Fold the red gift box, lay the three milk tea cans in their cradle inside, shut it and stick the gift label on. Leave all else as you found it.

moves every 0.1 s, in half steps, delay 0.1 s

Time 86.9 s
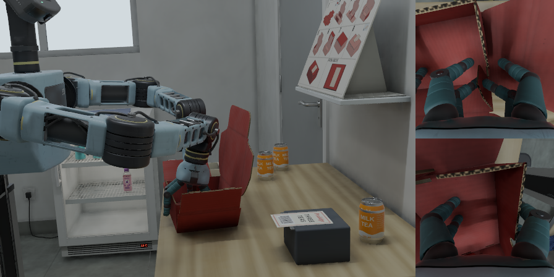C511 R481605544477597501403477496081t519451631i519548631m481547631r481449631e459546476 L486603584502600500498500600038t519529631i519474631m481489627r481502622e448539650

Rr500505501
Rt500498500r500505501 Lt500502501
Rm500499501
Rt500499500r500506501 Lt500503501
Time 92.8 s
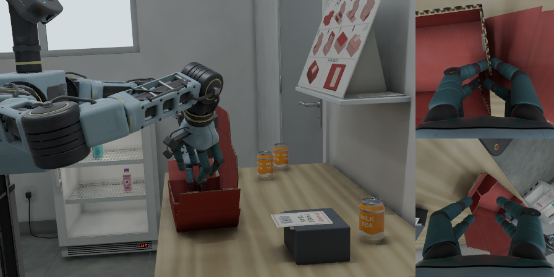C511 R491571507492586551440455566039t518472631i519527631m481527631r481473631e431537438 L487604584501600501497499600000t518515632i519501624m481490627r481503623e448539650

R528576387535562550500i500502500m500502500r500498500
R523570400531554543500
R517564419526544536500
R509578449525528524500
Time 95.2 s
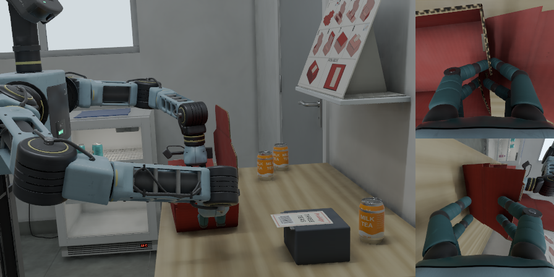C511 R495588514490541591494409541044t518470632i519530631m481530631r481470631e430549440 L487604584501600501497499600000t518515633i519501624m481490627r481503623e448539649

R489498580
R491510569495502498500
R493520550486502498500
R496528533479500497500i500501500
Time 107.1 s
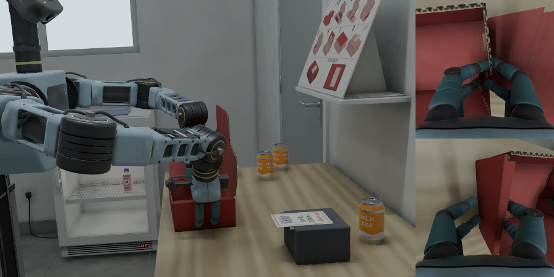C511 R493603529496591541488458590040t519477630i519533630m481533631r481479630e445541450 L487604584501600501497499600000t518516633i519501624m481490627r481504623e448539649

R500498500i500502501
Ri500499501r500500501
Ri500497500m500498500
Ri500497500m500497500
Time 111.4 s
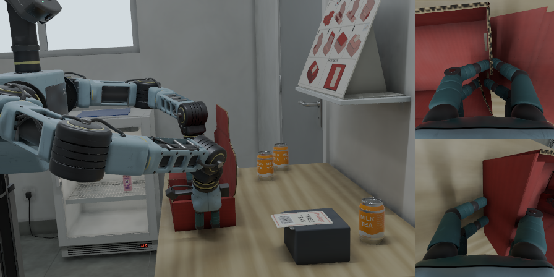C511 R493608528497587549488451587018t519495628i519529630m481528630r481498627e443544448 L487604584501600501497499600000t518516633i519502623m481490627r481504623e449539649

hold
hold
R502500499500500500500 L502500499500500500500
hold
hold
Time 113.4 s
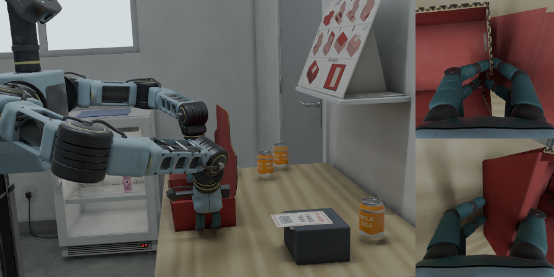C511 R493608528496587548488451587023t519493629i519533630m481532630r481495628e443545449 L487604584500600501497499600000t518516633i519502623m481490627r481504623e449539649

R496488506495500503500t500487502i500492501m500493501r500485503
R496482506491500500500t500484502i500493501m500493501r500483503
R496480506487500500500t500486501i500495501
R497480504486500498500t500489500i500496500r500492500
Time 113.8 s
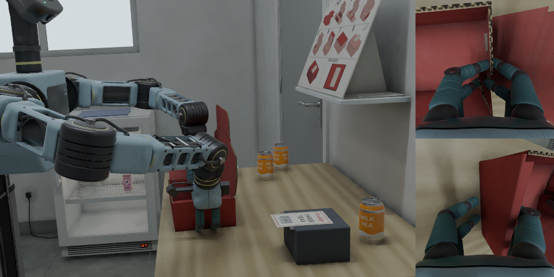C511 R493606529495589545488455589031t519478631i519526631m481525631r481479631e444543450 L488604584500600501497499600000t518516633i519502623m481490627r481504623e449539649

R498486501488500499500t500496500r500496500
Rt500501500
Ri500499500
R498498501
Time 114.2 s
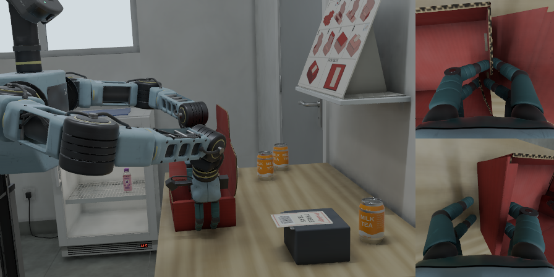C511 R493604529496591540488460591033t519475631i519524631m481524631r481476631e445542451 L488604584500600501497499600000t518516633i519502623m481490627r481504623e449539649

hold
L497508499
hold
R498498501t500505500i500494500m500495500r500505500 L497506499500502496500
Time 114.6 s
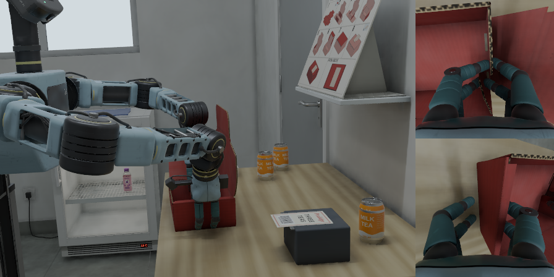C511 R493604529496592540488460591032t519476631i519524631m481524631r481476631e445542451 L488604584500600501497499600000t518516633i519502623m481490627r481504623e449539649

R496492502500502500500 L497504499501502484500
R496490502500504500500t500505500i500500499m500495500r500505500 L496504500502502481500
R496492500t500505500i500502500m500501500r500505500 L496502500500500487500
Rt500505500r500505500 L497502499499500494500
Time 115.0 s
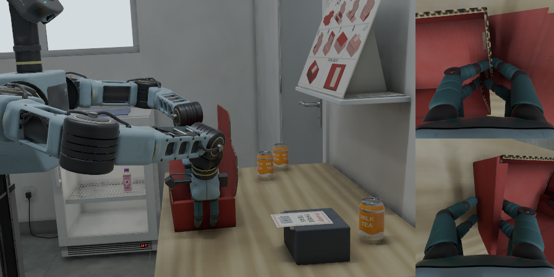C511 R493603529496592540489460591024t519482631i519522631m481521632r481481631e445541450 L488604584509600502497498600000t519516633i519502623m481491627r481505624e448538651

Rt500505500i500501500r500505500
Rt500499500r500505500 L498504501
Rt500506497i500488496m500487496r500510496
Rt500519490i500469486m500468485r500527485
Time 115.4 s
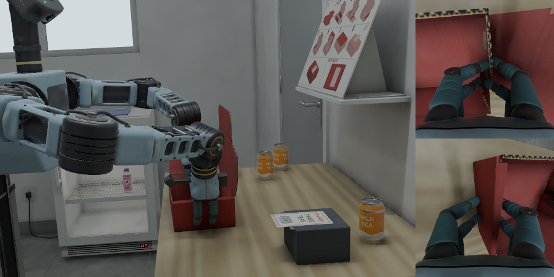C511 R493603529496592540489460591022t519484631i519522631m481522631r481485631e445541450 L488604584509600502497498600000t519516633i519502623m481491627r481505624e448538651

Rt500529483i500457473m500456472r500541470
Rt500526484i500464476m500464475r500538469
Rt500523486r500537471
Ri500465476m500465475
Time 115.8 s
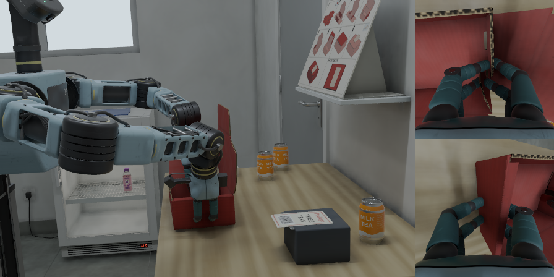C511 R493603529496592540490460591004t519492627i519512628m481512628r481492628e445541450 L488604584509600502497498600000t519516633i519502623m481491627r481505624e448538651

Ri500465475
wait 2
Rt500512494i500480490m500480490r500520488
Rt500500501i500500501m500499500r500499500
Rt500498500i500502500m500502500r500498500
Rt500497500i500504500m500504500r500497500
Rt500498499
Rr500499500
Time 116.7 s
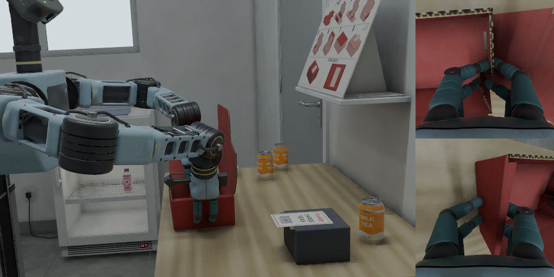C511 R492603529496592540489460591013t519488628i519517629m481517629r481487628e445541450 L488604584509600502497498600000t519516633i519502623m481491627r481505624e448538651

Ri500500499
hold
Rm500499499r500500499 L497504499501500497500
L497502499501500493500
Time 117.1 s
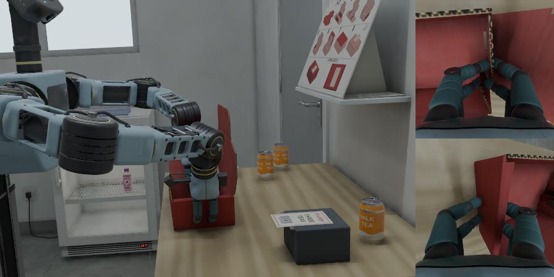C511 R492603529496592540489460591015t519487628i519518629m481518629r481487629e445541450 L488604584509600502497498600000t519516633i519502623m481491627r481505624e448538651

L496502500501502488500
Ri500498499m500498499r500501500 L496502502500502487500
L496500502501502488500
hold
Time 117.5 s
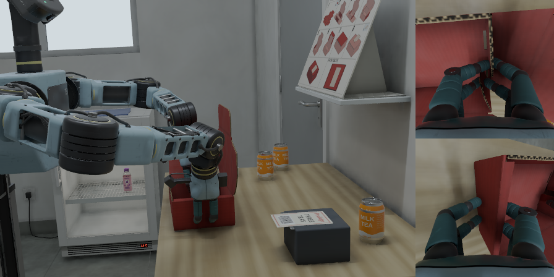C511 R492603529496592540489460591014t519487628i519518628m481518629r481487628e445541450 L488604584516599503497498600000t519516633i519502623m481491627r481505624e447538652

L497500499500500496500
hold
Ri500498500
Rr500502500
hold
Rm500498499
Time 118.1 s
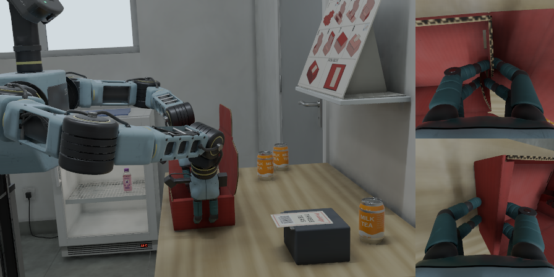C511 R493603529496592540489460591014t519487628i519517629m481518628r481487628e445541450 L488604584517598503497497600000t519516633i519502623m481491627r481505624e447538652

R498498501
Ri500498499r500502499
Rt500501500m500498500
hold
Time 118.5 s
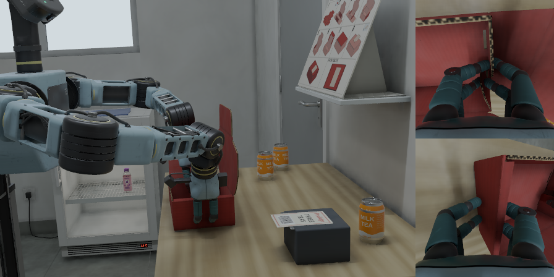C511 R493603529496592540489460591014t519487628i519517628m481517628r481487628e445541450 L488604584517599503497497600000t519516633i519502623m481491627r481505624e447538652

Rm500498500
hold
Rt500502499
Rt500499501i500497500m500496500r500503500
R497498499500498500500t500510497i500479492m500478491r500520491
R499498498500496500500t500521489i500464479m500464478r500535477
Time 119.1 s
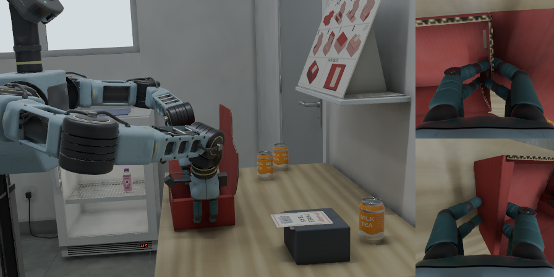C511 R493603529496592540489460591012t519487628i519516628m481515629r481488629e445541450 L488604584517599503497498600000t519516633i519502623m481491627r481505624e447538652

Rt500524485i500464475m500464474r500537471
Rt500522486m500466475
Rt500520488r500536473
Rr500535473
hold
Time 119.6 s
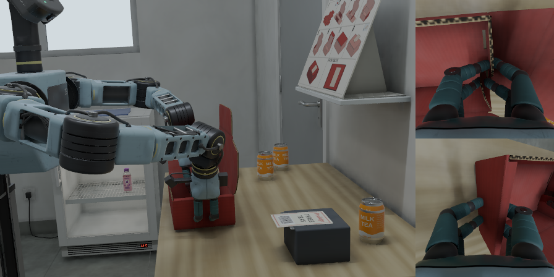C511 R493603529496592539488460591004t519491626i519511628m481511628r481491627e445541450 L487604584517598503496498600000t519516633i519502623m481491627r481505624e447538652

hold
R497508495507500501500t500515492i500471481m500471481r500530480
R500518491513500500500t500510496i500478488m500478488r500523487
R501524488516500501500t500507497i500483491m500483491r500519490
R501524488513500500500t500505498i500486493m500486493r500515493
R499528489509500500500t500503499i500487494m500487494r500512495
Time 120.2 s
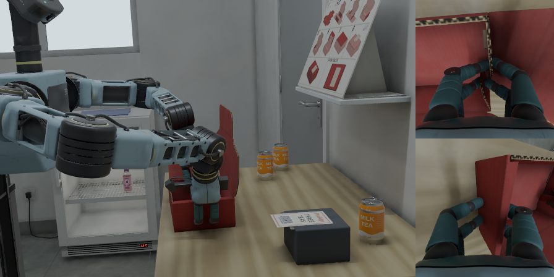C511 R493605528495589545488455588005t519492626i519513628m481513628r481491627e443543449 L487604584517598503496498600000t519516633i519502623m481491627r481505624e447538652

R500534491t500501501i500487495m500487495r500509497
R500534491t500499501i500488495m500488495r500507497
R499530494i500488495m500488495r500504499
R499528494499498503500t500499501i500488496r500502501
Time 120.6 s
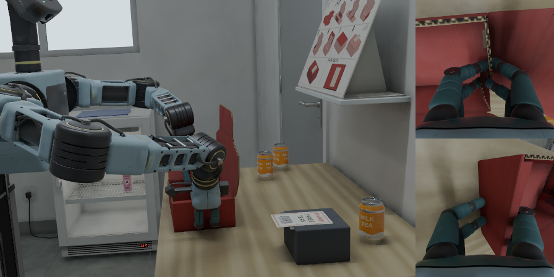C511 R493606528496588548489452587007t519493627i519516629m481516629r481496624e442544448 L487603584517598503496498600000t519516633i519502623m481491627r481505624e447538652

R497528495t500499501i500488496m500488496r500501502
Rr500500502
R497526495t500499500
Ri500488496
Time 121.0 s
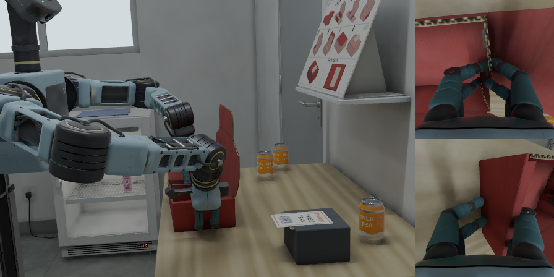C511 R493607528496588548488452587010t519491627i519517629m481517629r481497624e442544448 L487603584517598503496498600000t519516633i519501623m481491627r481505624e447538652

hold
Rm500488496r500500502
R501502497500500500500i500489497 L501500497500500500500
hold
